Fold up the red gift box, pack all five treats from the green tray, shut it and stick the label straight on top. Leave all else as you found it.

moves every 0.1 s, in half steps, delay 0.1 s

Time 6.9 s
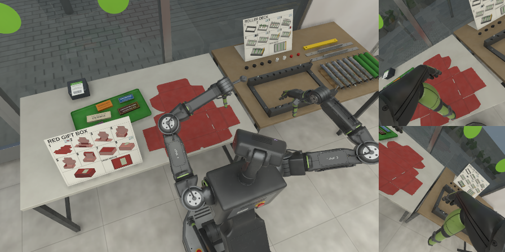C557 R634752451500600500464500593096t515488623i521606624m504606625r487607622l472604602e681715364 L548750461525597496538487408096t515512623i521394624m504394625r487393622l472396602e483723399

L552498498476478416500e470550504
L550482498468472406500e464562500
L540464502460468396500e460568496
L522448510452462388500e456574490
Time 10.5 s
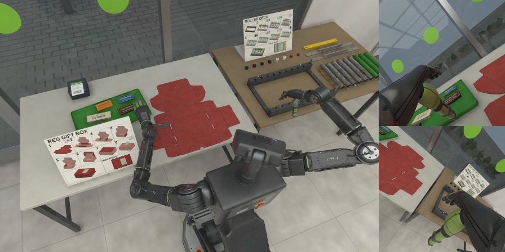C557 R634752451500600500464500593096t515488623i521606624m504606625r487607622l472604602e681715364 L439798476476572565525570433096t515512623i521394624m504394625r487393622l472396602e448796354

Re512526514
Re520544522
Re520548528
Re514534520
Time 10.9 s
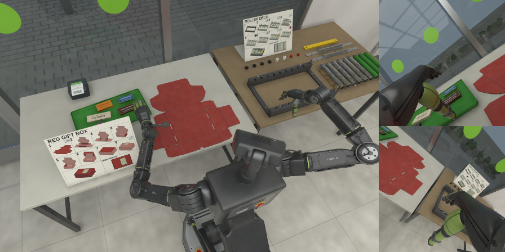C557 R634752451500600500464500593096t515488623i521606624m504606625r487607622l472604602e684720367 L439798476476572565525570433096t515512623i521394624m504394625r487393622l472396602e448797354

hold
hold
R464522522508500502500t500504501i500496501m500496500r500496500l500497502 L502504498r500504500l500502501
R432544548516500506500t500508502m500498500r500494500l500496502 L506510500t500491502i500504501m500503500r500505500l500504502
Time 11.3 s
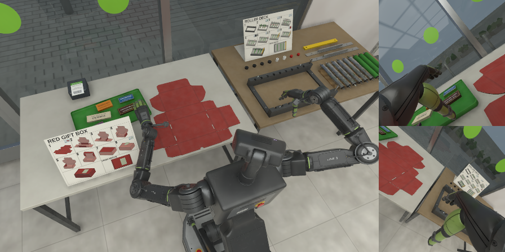C557 R631753453499600502464498593096t515489623i521605625m504605625r487606622l472604603e685725371 L439798476476572566525570433096t515512623i521394624m504394625r487394622l472396603e448797354

R420554562520500508500t500503501m500496500r500496500l500497502 L508514502t500496501m500505500l500503501
R422552566520500508500t500507502i500496501m500498500r500495500l500496502 L508516502t500495501i500506501m500505500r500504500l500501501
R422552564520500508500t500519502i500490502m500495500 L508514502t500498500i500503500m500501500l500501501
R422550560522500508500t500503500i500495500m500495500r500495500l500498501 L508512502t500489502i500506501m500502500r500504500l500503502
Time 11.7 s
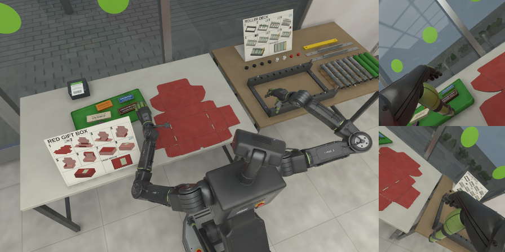C557 R617764465495599514464485592090t515496625i521600626m504602625r488600622l472599605e685729384 L441801476476572565525570433091t515506625i521400626m504399625r488400622l472399604e450798354

R430544554520500508500m500495500l500499501 L506510500t500498500i500502500m500504500r500502500l500501500
R440540546518500508500t500493498i500501499m500496500e464668594 L504508500t500491501i500505501l500502501
R442540544516502508500t500505500i500498500r500497500l501496502e450640574 L504508500t500502499i500501499m500504500r500502500l500502501
R434540548518500506500t500502499i500497500m500496500r500497500e442610562 L506510500t500494500i500504500
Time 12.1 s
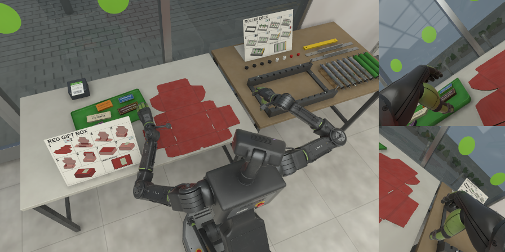C557 R603774477489596527466471589082t515499625i521595626m504596625r488596622l472596606e681756405 L442804477476572565525570433079t515498626i521405626m504402625r488402622l472403606e451800354

R428544554520500506500t500502500i500496500m500495500r500495500l500496501e438596552 L506512500t500505499i500498499l500501501
R424550558522500508500t500501499 L506514502t500495500i500503500m500503500r500502500
R422552558522500508500t500510500i500495500m500497500r500496500l500497501 L508512502t500503499i500500499m500501500
R422550556520500508500t500500499i500500499r500499500 L510512502t500494500i500504500m500502500r500504500l500502501
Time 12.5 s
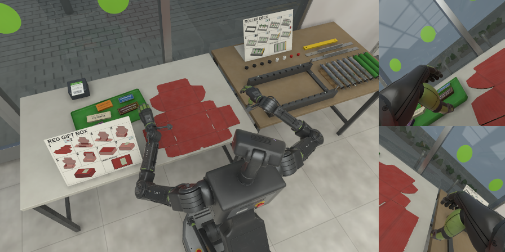C557 R587784490484590540468457584073t515503625i521591626m504591625r488591622l472592608e667778417 L444807478476572565525570433076t515497625i521407625m504405625r488405622l472404607e453802355

R422548556520502508500t500508500i500496500m500496500r500498500 L508512500t500502499i500501500r500501500l500503501
R424550558522502508500t500498500i500499500m500498500r500499500 L508512500t500494500i500505501m500503500r500504500
R428556560522500508500i500499500 L508512500t500501500i500502500m500501500r500501500l500503501
R432566558520500506500 L510512502t500498500i500502500m500505500r500504500
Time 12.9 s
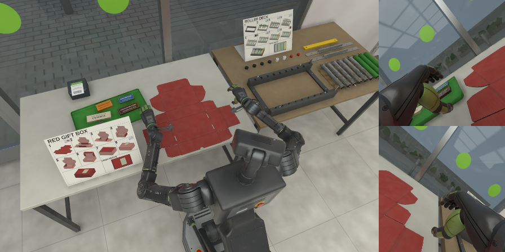C557 R570794504480583553471444577065t515508624i521588625m504588625r488589622l473590609e651793422 L445810479476572565525570433071t515495625i521411626m504407625r488408621l472408608e455804355

R434576556518500506500 L510512502t500490500i500504500m500503500
R434582554518500508500 L510512502t500501500i500501500m500501500r500501500
R444574546518500508500 L508508500498500500500t500502500m500502500r500501500
R468546524e452526490 L506502500i500498500
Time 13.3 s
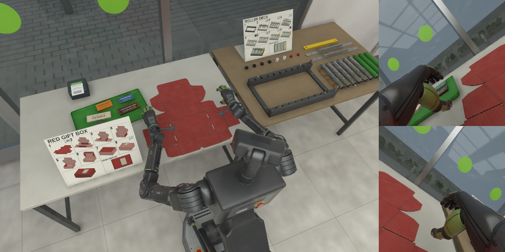C557 R555810516476574563474433569068t515506624i521588625m504588625r488589622l473590609e633806421 L447813479476572565525570433065t515492625i521413626m504410625r488410622l472409608e458806356

L502498498
hold
hold
hold
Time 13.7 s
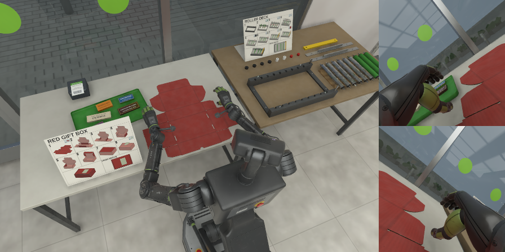C557 R553814518475572565475430567068t515506624i521588625m504588625r488589622l473590609e627809420 L448813479476572565525569432067t515495625i521412626m504412625r488411621l472409608e458806356

hold
R504498500
hold
hold
hold
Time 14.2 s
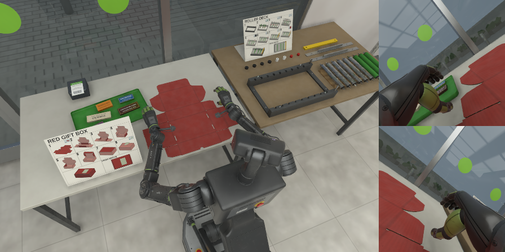C557 R553814519475572565475431567068t515506624i521588625m504588625r488589622l473590609e627809420 L448813479476572565525569432067t515495625i521412626m504412625r488411621l472409608e458806356

R502522498 L500522500
R502544498 L500544500
R500546498 L500546500
R498528496 L504528498
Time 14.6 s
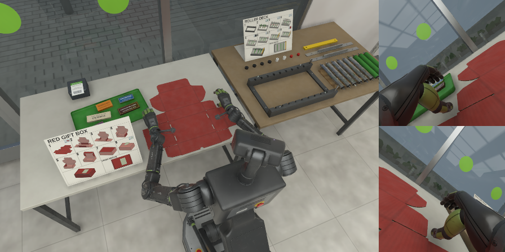C557 R553820518475572565475431567068t515506624i521588625m504588625r488589622l473590609e626811418 L448820480476572565525569432067t515495625i521412626m504412625r488411621l472409608e460808356

R498512490 L510514490
R496508484 L514510488
R496504486t501493500 L512506492t500507500
Rt501491500 Lt501510499
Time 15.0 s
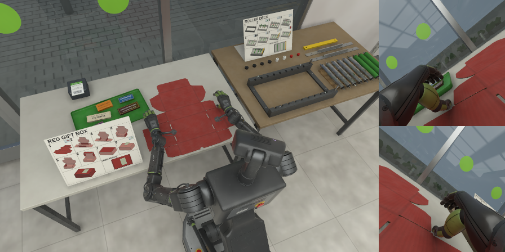C557 R553822516475572565475430567061t514512624i521588625m504588625r488589622l473590609e625813416 L449822478476572565525569433060t514487625i521412626m504412625r488411621l472409608e462811355

Rt501489500 Lt501512499
Rt501488499 Lt502513499
Rt502487499 Lt502514500 B499499500
Rt502487499 Lt502514500 B492495499
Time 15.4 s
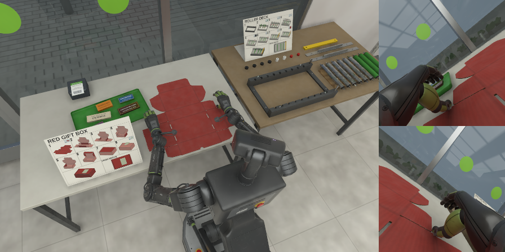C557 R553821516475572565475430567063t515510624i521588625m504588625r488589622l473590609e626813416 L450821478476572565525569433062t514489624i521412626m504412625r488411621l472409608e463811354

R500504498t502486499 Lt502515499 B480487499
Rt500485499 Lt503517499 B467479498
Rt499484499 Lt503519499 B460473497
Rt498485499 Lt503519498 B459473497
